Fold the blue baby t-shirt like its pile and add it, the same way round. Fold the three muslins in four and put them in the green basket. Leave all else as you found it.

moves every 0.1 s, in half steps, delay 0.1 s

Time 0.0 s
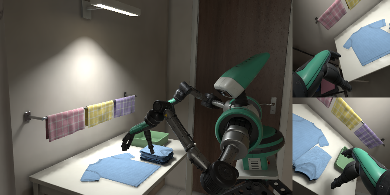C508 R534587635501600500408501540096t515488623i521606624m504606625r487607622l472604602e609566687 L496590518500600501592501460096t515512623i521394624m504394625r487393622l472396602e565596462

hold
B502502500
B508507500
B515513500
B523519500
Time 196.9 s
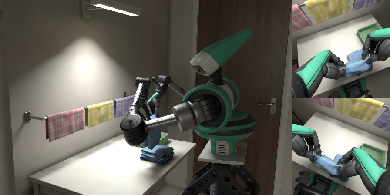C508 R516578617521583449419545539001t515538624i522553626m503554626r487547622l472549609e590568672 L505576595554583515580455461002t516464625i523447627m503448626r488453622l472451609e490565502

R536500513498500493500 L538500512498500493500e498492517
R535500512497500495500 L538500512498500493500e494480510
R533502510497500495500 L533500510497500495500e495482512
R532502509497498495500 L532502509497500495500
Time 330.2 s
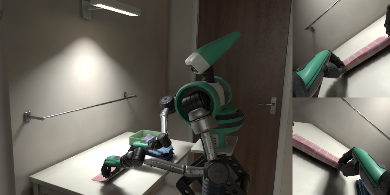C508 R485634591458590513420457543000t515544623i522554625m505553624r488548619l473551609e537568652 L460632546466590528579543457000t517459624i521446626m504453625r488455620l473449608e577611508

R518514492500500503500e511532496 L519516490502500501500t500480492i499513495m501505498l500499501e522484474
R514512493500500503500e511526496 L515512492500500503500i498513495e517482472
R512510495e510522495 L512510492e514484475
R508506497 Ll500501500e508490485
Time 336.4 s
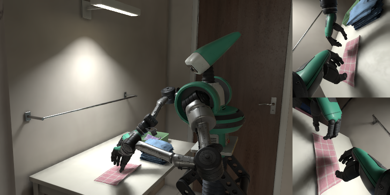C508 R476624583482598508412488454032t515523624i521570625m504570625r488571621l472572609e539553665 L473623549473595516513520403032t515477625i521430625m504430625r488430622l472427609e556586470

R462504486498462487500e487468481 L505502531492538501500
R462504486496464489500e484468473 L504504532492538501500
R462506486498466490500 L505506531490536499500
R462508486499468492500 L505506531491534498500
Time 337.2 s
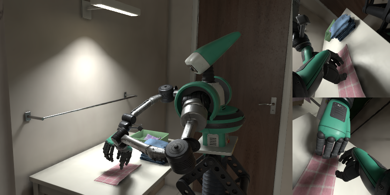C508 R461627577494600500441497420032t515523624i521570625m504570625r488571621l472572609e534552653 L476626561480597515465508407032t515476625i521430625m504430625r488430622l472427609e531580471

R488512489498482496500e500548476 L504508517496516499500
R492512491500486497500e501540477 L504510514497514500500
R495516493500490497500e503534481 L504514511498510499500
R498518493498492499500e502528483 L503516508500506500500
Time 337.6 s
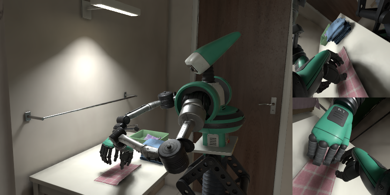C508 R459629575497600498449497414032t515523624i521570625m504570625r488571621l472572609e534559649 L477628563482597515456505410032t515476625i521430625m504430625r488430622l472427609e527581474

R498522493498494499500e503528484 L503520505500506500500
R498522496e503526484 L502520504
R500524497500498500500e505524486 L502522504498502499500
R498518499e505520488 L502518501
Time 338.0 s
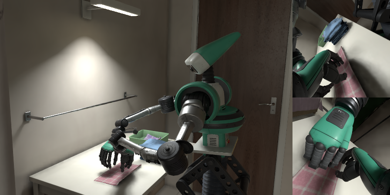C508 R459634574499600498452497412032t515523624i521570625m504570625r488571621l472572609e534565646 L477632565483597515453505412032t515476625i521430625m504430625r488430622l472427609e527584476

R500518500e505520491 L502516501
R500516500 L500514500
R500514500500500500500 L500512500
R500512500 L500512500
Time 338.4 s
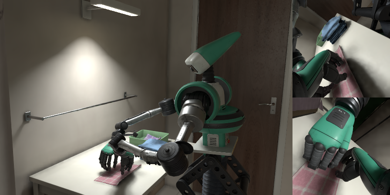C508 R459638574499600498453497412032t515523624i521570625m504570625r488571621l472572609e535569643 L477636565483598515453505412032t515476625i521430625m504430625r488430622l472427609e527585477

R500512500 L500512500
R500510500 L500510500
R500508500 L501508498
Rt500501500
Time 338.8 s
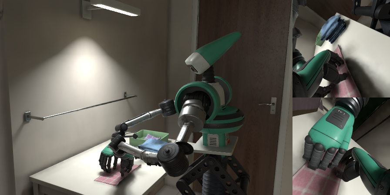C508 R459639574499600498452497412032t515523624i521570625m504570625r488571621l472572609e536570642 L477638565483598515453505412032t514477625i521430625m504430625r488430622l472427609e527586477

L500506500500502500500t501500500
R499508502 Lt502500500
hold
Rt500503500i500498500m500498500r500497500l500497500 Lt501497500i500502500m500502500r500503500l500503500
Rt500505500i500496500m500495500r500495500l500495500 Lt501495500i500504500m500504500r500506500l500505500
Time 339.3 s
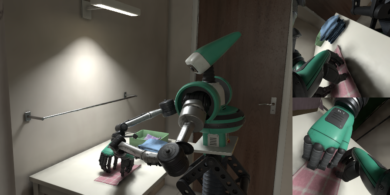C508 R459640574499600498453497412032t515523624i521570625m504570625r488571621l472572609e535570642 L478638565483597514452505412032t514477624i521430625m504430625r488430622l472427609e527586477

Ri500496500l500495500 Li500504500m500504500l500505500
Rt500505500i500496500m500495500r500495500l500495500 Lt501495500i500505500m500504500r500506500l500505500
Rt500505500i500496500m500495500r500495500l500495500 Lt501495500i500505500m500504500r500506500l500506500
Rt500505500i500496500m500495500r500495500l500495500 Lt501495500i500505500m500504500r500506500l500506500
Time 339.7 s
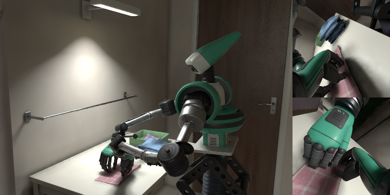C508 R459639574499600498452498412024t515526625i521565625m504564625r488564622l472566609e535570642 L478638565483597515452505412023t514472624i521434625m504435625r488437622l472434610e527586477

Rt500506500i500495500m500495500r500495500l500495500 Lt501495500i500506500m500504500r500506500l500506500
Rt501506500i500495500m500495500r500495500l500495500 Lt501495500i500506500m500504500r500506500l500506500
Rt501506500i500495500m500495500r500495500l500495500 Lt501495500i500506500m500505500r500506500l500506500
Rt501507499i500495500m500495500r500495500l500495500 Lt501495500i500507500m500505500r500506499l500506500
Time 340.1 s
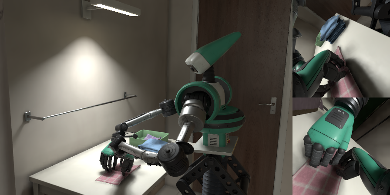C508 R459639574499600498452497412015t514530625i521560625m504559625r488559622l472560609e535570642 L478638565483597515452505412013t514468625i521439626m504439625r488444622l472441610e527586477

Rt500507499i500495500m500495500r500495500l500495500 Lt500495500i500507499m500505500r500506499l500506500
Rt500507500i500495500m500495500r500495500l500495500 Lt500494500i500502499m500505500r500505500l500506500
Ri500494500m500495500r500495500l500495500 Lt500494500m500505500
Rt500501500i500494500m500495500r500495500l500495500 Lt500493499m500505500
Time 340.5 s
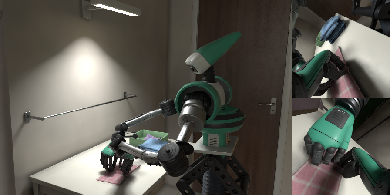C508 R459639574498600498453497412004t515534625i521554626m504553625r488552622l472554609e535570642 L478638565483597515452505412004t514463625i521443626m504446625r488451622l472449610e527586477

Ri500494499m500495500r500496500 Lt501492499m500505500
Rt502519494i499491497m500496498 Lt501497499m500506499
Rt504534486i498485493m501493495 Lt502483494i500509497m500505497r500499500l500499500
Rt506544477i498480489m501491493 Lt504468485i499517493m501509494
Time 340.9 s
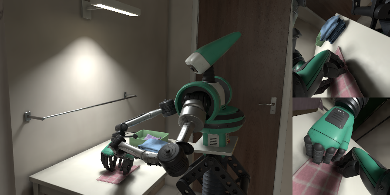C508 R459639574498600498453497412000t514535625i521549625m504548626r488547622l472549609e535570642 L478638565483597515452505412001t514461626i521442626m504448627r488453622l472451610e527586477

Ri496479489 Lt506458476i499522490m501512493
Rm501488494 Lt506459477
Lr500501500l500501500
hold
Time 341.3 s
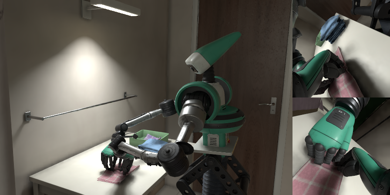C508 R459640573499600498453497412000t514540624i522550626m504550625r488547622l472549609e536570642 L477638565483597515452505412000t513459625i519443625m502447626r488452622l472450610e527586477

Ri496478489
hold
R500502503 L501500498
R500496503 L501494498
R499488502 L500488500
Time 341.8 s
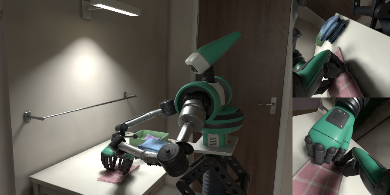C508 R459639574499600497453497412000t515540624i522551626m507550626r488547622l472549609e536570643 L477637565483597515452505412000t513458625i518443625m501447626r488453622l472451610e527586477

R497480503 L500480500
R499474504 L503476500
R499472504 L503474500
R499472502 L503472500
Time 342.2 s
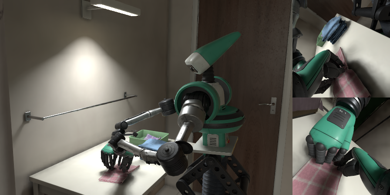C508 R459636574499600498453497412000t515540624i522551626m507550626r488547622l472549609e535568645 L477634565483597515452505412000t513457624i518443625m502449626r488453622l472451610e526584476

R497472503 L501472498
R497474503 L501476498
R497476503 L503478500
R497480503 L503480500
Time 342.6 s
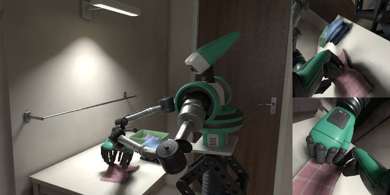C508 R459631574499600497453497412000t515540624i522551626m507550626r488547622l472549609e535566646 L477629565483597515452505412000t513457624i518443625m502449626r488453622l472451610e526582476

R497482503 L501484498
L501490498
hold
hold
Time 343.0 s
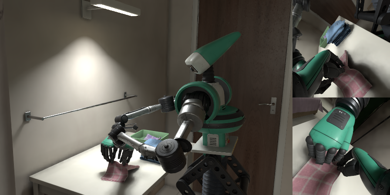C508 R459628574499600497453497412000t515540624i522551626m507550626r488547622l472549609e534565647 L477626565483597515452505412000t513457624i518443625m502449626r488453622l472451610e525581475

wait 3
R497490503 L503492500
R499480504e496484507 L503482500
R499474504 L503474500
R499472502 L503472500
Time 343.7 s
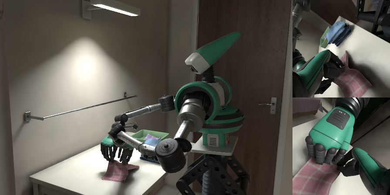C508 R459626574499600497453497412000t515540624i522551626m507550626r488547622l472549609e534564647 L477624565483597515452505412000t513457624i518443625m502449626r488453622l472451610e525581475

R497470503 L500470500
R497468503 L500466500
R498464506 L500464500
R499462504 L502462501
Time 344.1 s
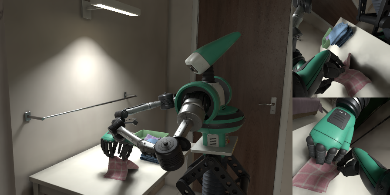C508 R459619574499600497453497412000t515540624i522551626m507550626r488547622l472549609e534560649 L477617565483597515452505412000t513457624i518443625m502449626r488453622l472451610e523578474

R499460504 L502460501
R496458505 L500458503
R495454509 L498456506500498500500
R492452515e498472509 L495452512
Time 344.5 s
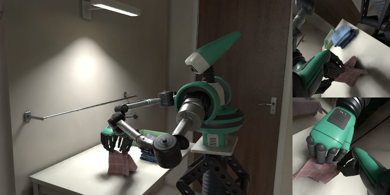C508 R459611574499600497453497412000t515540624i522551626m507550626r488547622l472549609e533556650 L477609565483597515452505412000t513457624i518443625m502449626r488453622l472451610e521576474

R488450526e498470511 L490450523500500500500
R483450538 L485450535
R480456547 L485456545
R481462552 L485462551
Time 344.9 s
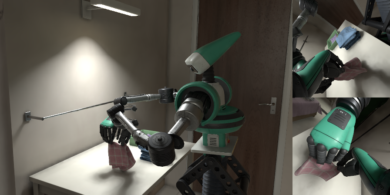C508 R457602579499600498453497412000t515540624i522551626m507550626r488547622l472549609e533552652 L475600570483597515452505412000t513457624i518443625m502449626r488453622l472451610e515576478

R484474561 L487474558
R488484569 L490484566
R490492581 L494492577
R493492590 L497494588
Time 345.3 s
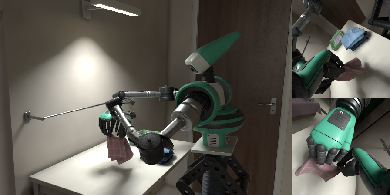C508 R453597592498600497453497412000t515540624i522551626m507550626r488547622l472549609e536551659 L472595583483598514452505412000t513457624i518443625m502449626r488453622l472451610e504581493

R498494597e520494547 L502494595
R505494597 L509494596
R515496593 L517496590
R521498585 L524496582
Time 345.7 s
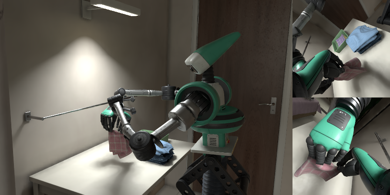C508 R454596609498600497452497412000t515540624i522551626m507550626r488547622l472549609e539551666 L472594600483598514452504412000t513457624i518443625m502450626r488453622l472451610e499583506

R525500578 L529500576
R528502572 L532502570
R527506569 L533506566
R527508566e535502539 L530508563
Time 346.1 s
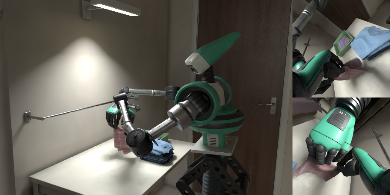C508 R459596625498600497452497412000t515540624i522551626m507550626r488547622l472549609e547552677 L477594616483598514452504412000t513457624i518443625m502450625r488453622l472451610e496584519

R525510562e534500535 L530510560
R524510558 L528510556
R525512554 L528510551
R523510549 L526510546
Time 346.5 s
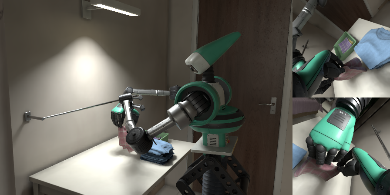C508 R465598637498600497452497412000t515540624i522551626m507550626r488547622l472549609e554553684 L483596628483598514452504412000t513457624i518443625m502450625r488453622l472451610e495585529

R520508544 L525510541
R517506536 L522508535
R510504522 L514504520
hold
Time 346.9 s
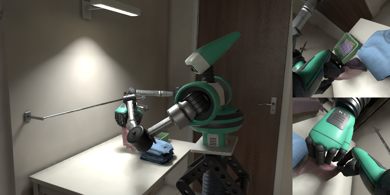C508 R469600646499600497452497412000t515540624i522551626m507550626r488547622l472549609e559555688 L487599637483598514452504412000t513457624i518443625m502450625r488453622l472451610e496586535

hold
R499498502
hold
hold
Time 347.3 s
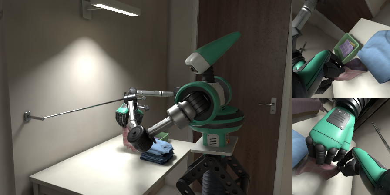C508 R470601647499600497453497412000t515540624i522551626m507550626r488547622l472549609e560555689 L488599638483597514453505412000t513457624i518443625m502450625r488453622l472451610e496586536

hold
hold
hold
hold
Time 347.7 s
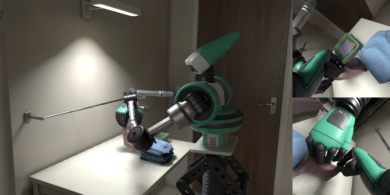C508 R470601647499600497453497412000t515540624i522551626m507550626r488547622l472549609e560555689 L488599638483597514453505412000t513457624i518443625m502450625r488453622l472451610e496586536

hold
hold
hold
hold
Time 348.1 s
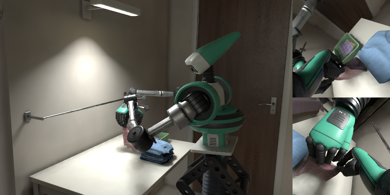C508 R470601647499600497453497412000t515540624i522551626m507550626r488547622l472549609e560555689 L488599638483597514453505412000t513457624i518443625m502450625r488453622l472451610e496586536

hold
hold
R500504503 L504504501
R500510506 L505510504
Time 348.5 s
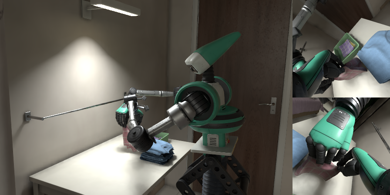C508 R470601647499600497453497412000t515540624i522551626m507550626r488547622l472549609e560555689 L488599638483597514453505412000t513457624i518443625m502450625r488453622l472451610e496586536

R502514507 L506514505
R502516510 L508516507
R504516511 L508518509
R505516515 L509518514
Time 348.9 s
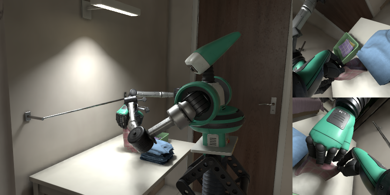C508 R470603648499600497453497412000t515540624i522551626m507550626r488547622l472549609e561556689 L488601639483597514453505412000t513457624i518443625m502450625r488453622l472451610e497587536

R508516518 L512516516
R508516521 L514516517
R512516526e515498510 L516516522
R516514530 L520516526
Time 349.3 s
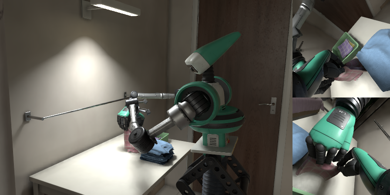C508 R472607651499600497453497412000t515540624i522551626m507550626r488547622l472549609e563558690 L490605642483597514453505412000t513457624i518443625m502450625r488453622l472451610e498588539

R521512537 L526514534
R525512541 L531514540
R530512548 L536512544
R532510549 L539510547
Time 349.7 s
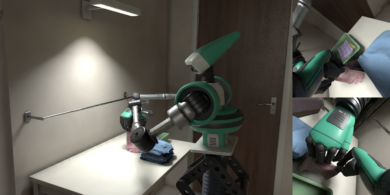C508 R476610658499600498453497412000t515540624i522551626m507550626r488547622l472549609e568558693 L494608649483598514453505412000t513457624i518443625m502450625r488453622l472451610e500589544

R533506550 L540508548
R537506551 L542506550
R539504553 L544504549
R539504553e538492517 L544504549
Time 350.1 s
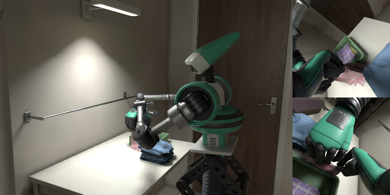C508 R484612668499600497453497412000t515540624i522551626m507550626r488547622l472549609e575559697 L502610659483598514453504412000t513457624i518443625m502450625r488453622l472451610e502588553

R539508553 L544506549
R536510553 L542510550e515492540
R533512553 L539512550503500500500e504478535
R532514552 L537514548504500498500e496468531
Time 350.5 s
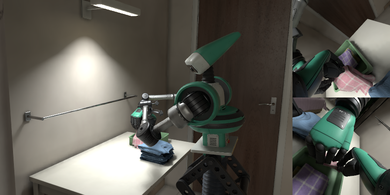C508 R492614678499600497453497412000t515540624i522551626m507550626r488547622l472549609e583558700 L510612669483598514453504412000t513457624i518443625m502450625r488453622l472451610e506587562

R529514549 L536514544e498470530
R527516545 L533516542504500498500e502474531
R526518544 L531518540e503478530
R523518541 L528518538504502498500e506478529
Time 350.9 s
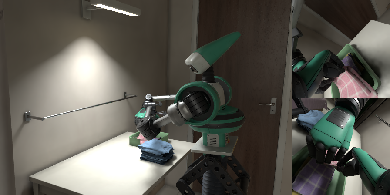C508 R499617688499600497453497412000t515540624i522551626m507550626r488547622l472549609e589559701 L517615679484597516453506412000t513457624i518443625m502450625r488453622l472451610e506581568

R521520537 L526520534e507480525
R516518533 L523518531504500498500e507480522
R513518527 L520518526505500497500e506482521
R512516526 L518516521e505482518
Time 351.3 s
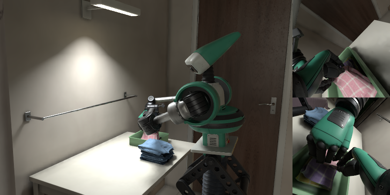C508 R504622695499600497453497412000t515540624i522551626m507550626r488547622l472549609e592559701 L521620686484597518452508412000t513457624i518443625m502450625r488453622l472451610e507577574

R510516522 L515514519503500497500e505486515
R510514519 L515514516e508490515
R507512517 L512512513504500498500e506496511
R504510514 L512510511e506496508
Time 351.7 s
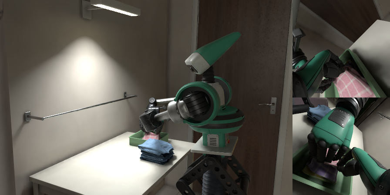C508 R506625699499600497453497412000t515540624i522551626m507550626r488547622l472549609e592560701 L524623690486597519453510412000t513457624i518443625m502450625r488453622l472451610e509574578

R504510511 L509510508
R503508508 L508508507501500498500
L507504504
hold
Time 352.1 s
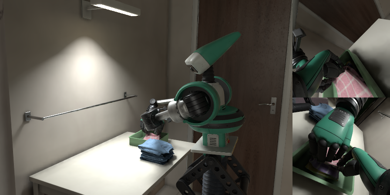C508 R507627701499600497453497412000t515540624i522551626m507550626r488547622l472549609e592561701 L525625692486597521453512413000t513457624i518443625m502450625r488453622l472451610e510573579

hold
hold
R496494499 L503496497
R495490496 L502492494
R494486495 L501486493
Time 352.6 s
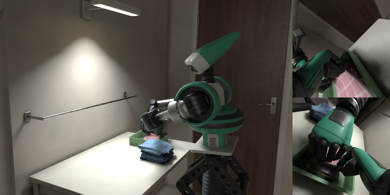C508 R507627701499600497453497412000t515540624i522551626m507550626r488547622l472549609e592561701 L525625692486597521453512413000t513457624i518443625m502450625r488453622l472451610e510573579

R492484493 L499484492
R492482491 L499482489497500500500
R491480489 L498482487
R489478488 L496478486497500500500
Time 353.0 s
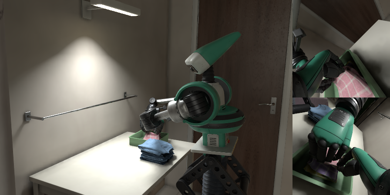C508 R507625700499600497453497412000t515540624i522551626m507550626r488547622l472549609e592560701 L524623691486597521453512413000t513457624i518443625m502450625r488453622l472451610e508572578

R489474485 L493476483
R486470483 L493472481497500500500
R486468480 L492470479
R484466476 L490466475497500500500e473472482
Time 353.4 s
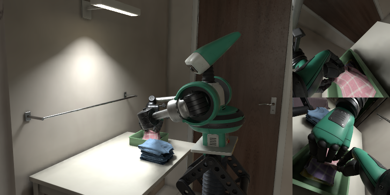C508 R505620697499600497453497412000t515540624i522551626m507550626r488547622l472549609e592559701 L522618687485597519453510412000t513457624i518443625m502450625r488453622l472451610e505571575

R483462474 L488462471e466460478
R479456469 L485458468496500502500
R479454469 L484456467
R478448470 L484450470497500500500e480486477
